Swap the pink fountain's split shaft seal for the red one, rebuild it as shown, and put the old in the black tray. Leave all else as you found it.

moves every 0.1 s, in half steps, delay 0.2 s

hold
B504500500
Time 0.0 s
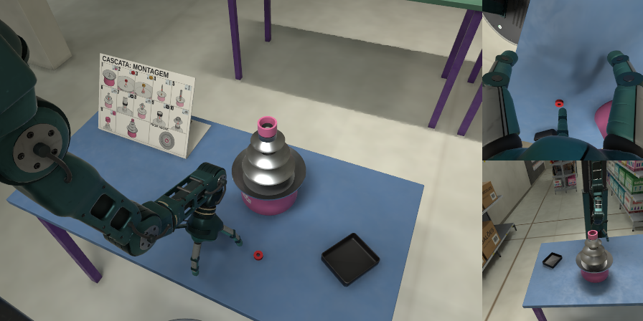C549 R462745382500600500542500591148t500416653i573542653m427542653e437660347

B512500500
B518500500
B515500500
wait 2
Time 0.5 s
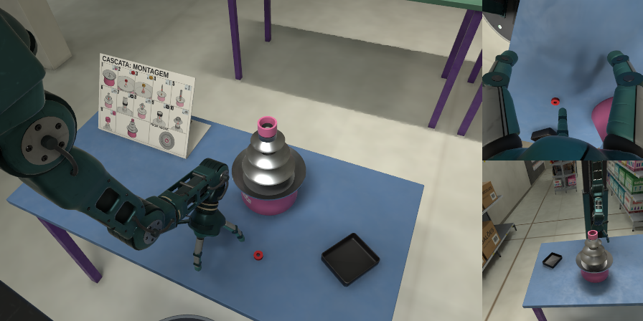C549 R464745386500600500542500591148t500416653i573542653m427542653e438660350

hold
R497492495504506495500
R501492504507512490500
R506488514511518485500
R509480517515522479500
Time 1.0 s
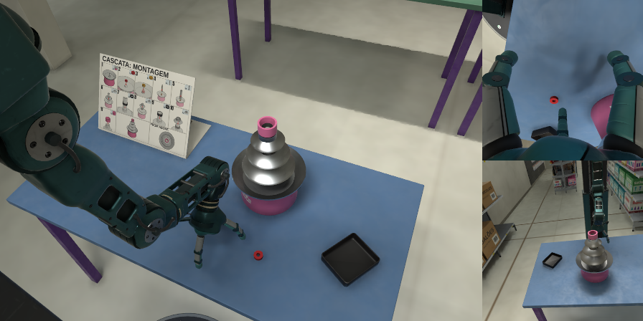C549 R464744387502600502544497590148t500416653i573542653m427542653e439660351

R507468517517526478500
R507460517517528480500
R511454520518528482500
R513452525520528483500
R515450527519530485500
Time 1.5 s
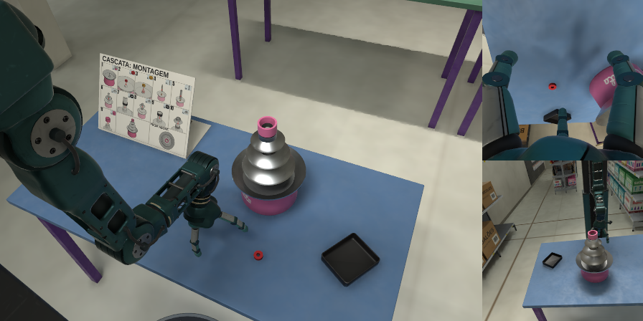C549 R467736392522597512561477576148t500416653i573542653m427542653e433662343

R515446527519530485500
R515442527521530487500
R513442525522530490500
R513440525521530492500
R515436527521530492500
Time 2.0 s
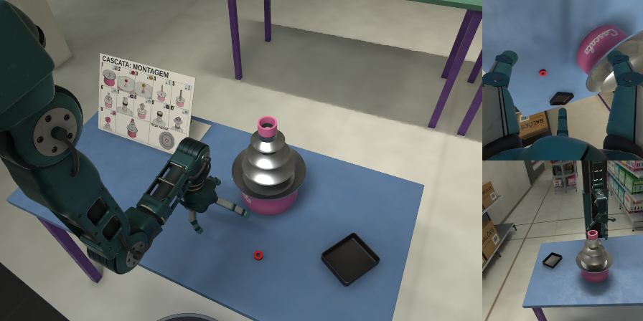C549 R471721399539590520574456550148t500416653i573542653m427542653e430662338

R515436532521530494500
R515436532522530496500
R514438529521532498500
R515440526521532500500
R513442525520532502500
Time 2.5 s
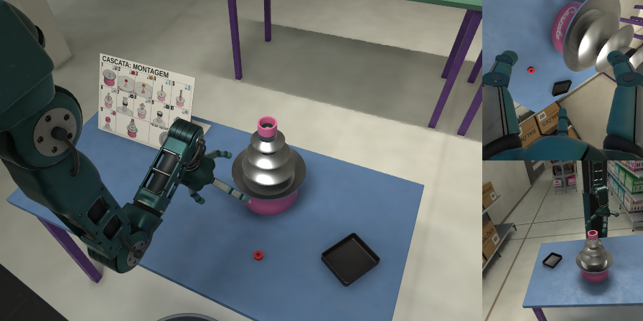C549 R476704407551583524581445518148t500416653i573542653m427542653e430662339

R513442527520532504500
R515446527520532504500
R517448526519532506500
R519450527518532510500
R518454529517532512500
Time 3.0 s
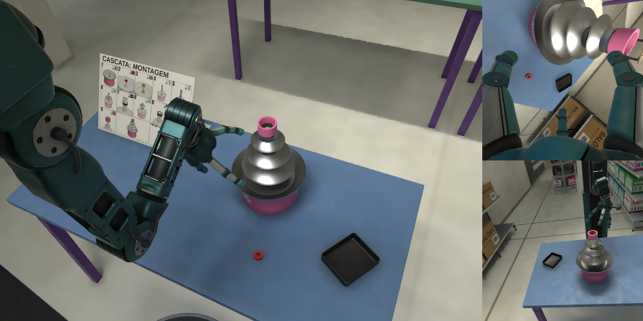C549 R480689414556580523583447482148t500416653i573542653m427542653e433662344

R519458527515532511500
R519462527515532513500
R520466529514530515500
R523470528512530516500
R525474528509532517500
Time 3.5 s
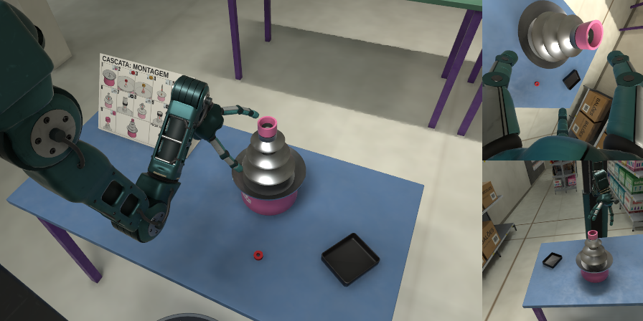C549 R485677421553583519578461450148t500416653i573542653m427542653e439660354

R525476528509532519500
R526480531508530521500
R529482530506530523500
R531484528504530522500
R532486526504530522500
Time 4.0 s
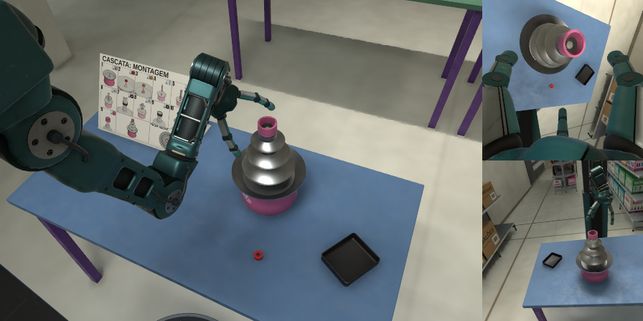C549 R491671429542590512565479427148t500416653i573542653m427542653e448655364

R532490524503528524500
R531492522501528523500
R532494520501528525500
R532496518499528525500
R533496516499528525500
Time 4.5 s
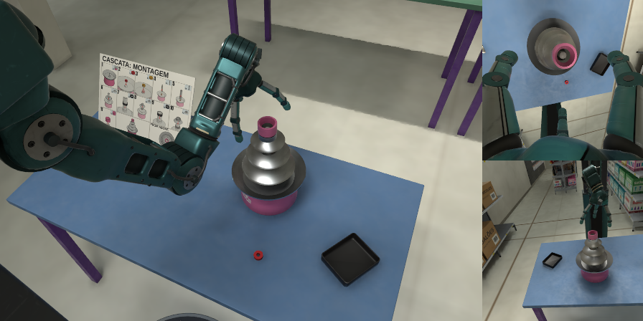C549 R499668435523597504546493411148t500416653i573542653m427542653e458648373

R531498514499528525500
R524498509498522520500
R517498505498516512500
R508498502500508506500
hold
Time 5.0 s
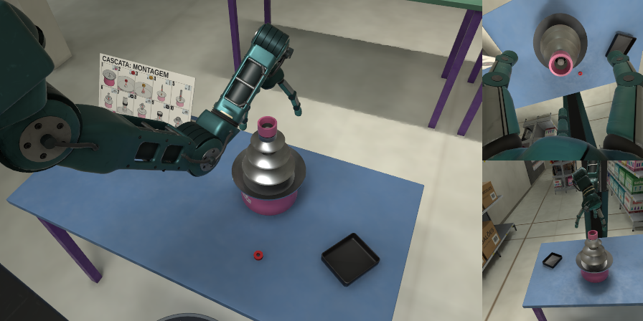C549 R506668438502600499524499403148t500416653i573542653m427542653e468640378

hold
R497512503t500503500i498499500m502499500
R496526505t500508500i493496500m507496500
R496542505t500512500i490494500m510494500
R498550501t500511500i490494500m510494500
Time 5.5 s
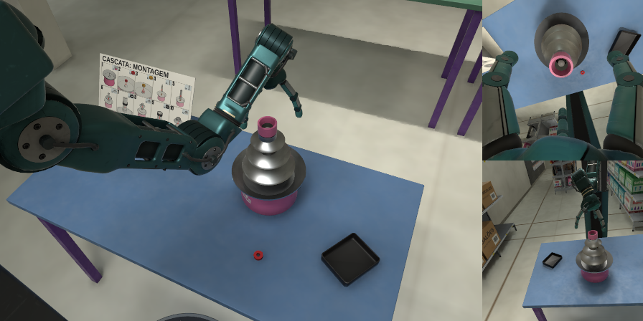C549 R506669439500600500522500402148t500417653i572541653m428541653e469639379

R498552499t500508500i491495500m509495500
R501548498t500505500i491495500m509495500
R500538500t500504500i491495500m509495500
R500526500t500505500i491495500m509495500
R500514500t500507500i491495500m509495500
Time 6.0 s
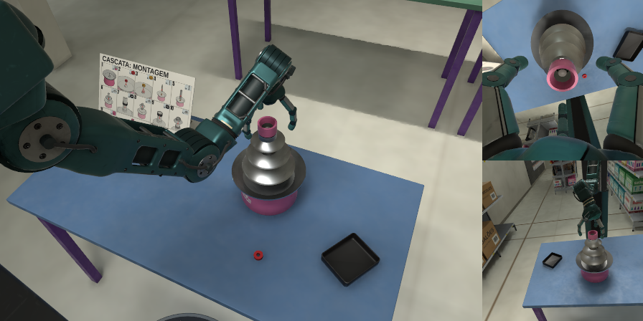C549 R506682439500600499522499402117t500432653i557533653m443533653e467642376

R500506500t500508500i490494500m510494500
Rt500508500i490494500m510494500
Rt500508500i492495500m508495500
Rt500508500
Rt500508500i493496500m507496500
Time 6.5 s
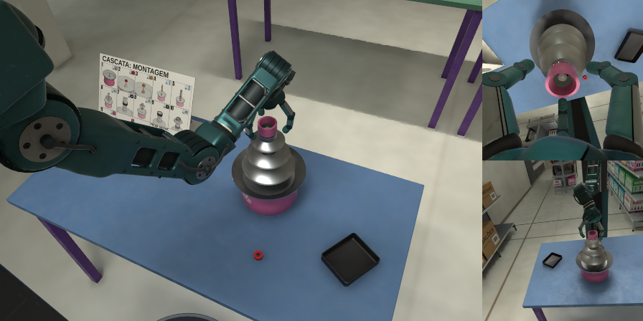C549 R506685439500600499522499402089t500442653i543525653m457525653e466643376

Rt500509500i489494500m511494500
Rt500512500i489494500m511494500
Rt500512500i489494500m511494500
Rt500512500i495497500m505497500
Rt500513500i499500500m505497500
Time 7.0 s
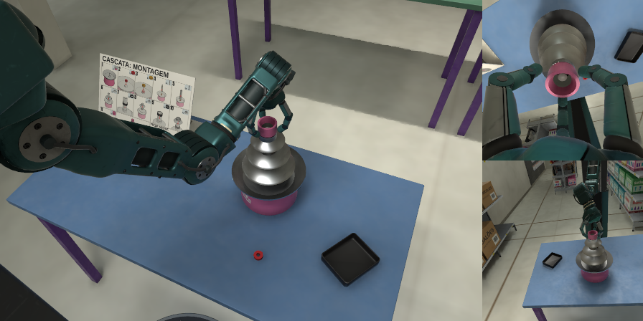C549 R506685439500600500522499402060t500457653i531518653m469518653e466643376

Rt500502499i495497498m504498498
Rt500505497i488493495m511494495
Rt500510495i479488491m518490491
R500498500t500514495i477487490m521488491
R499490502m520489491
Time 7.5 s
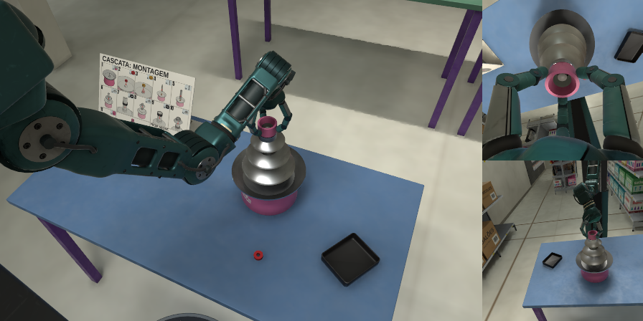C549 R506685439500600499522499402050t500465652i529517652m473515652e466643376

R499480502i479488491
R499468502
R498468499
R500472500
R502480499
R502490499
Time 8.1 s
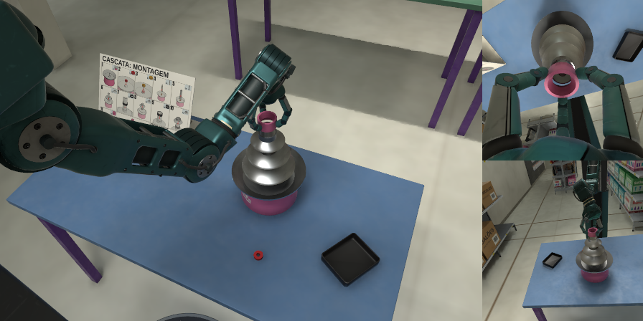C549 R506679439500600500522500402048t500465652i528516652m474515652e467642376

hold
hold
R494488500
R484478499500502500500
R457474495
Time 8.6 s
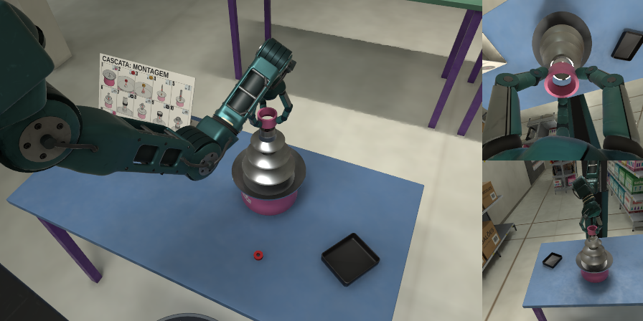C549 R506677439500600500522500402048t500465652i528516652m474515652e467641377

R431480492
R415506491498502499500
R409540491
R413566490499502502500
R421580491
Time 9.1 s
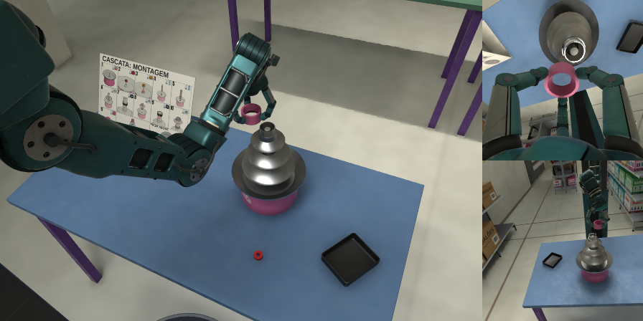C549 R493673438501600500521499402048t500465652i528516652m474515652e460646375

R432590490
R438594492i480487491m518489492
R442596493i480487491
R442596493i480487491
R444596493i480487491
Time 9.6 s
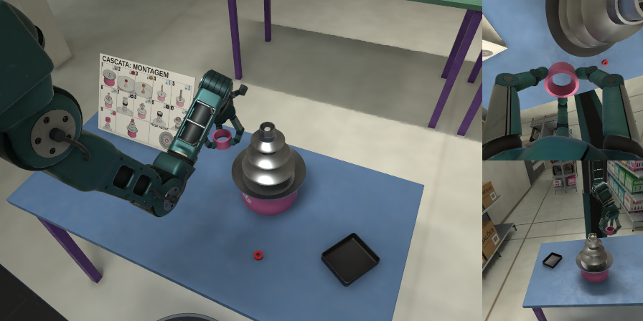C549 R474692436500600499520499402048t500465652i528516652m475515652e445656364

R445596494i480486491
R447598494i480486491
R447600494i480486491
R449602495i480486491
R452602494i480486491
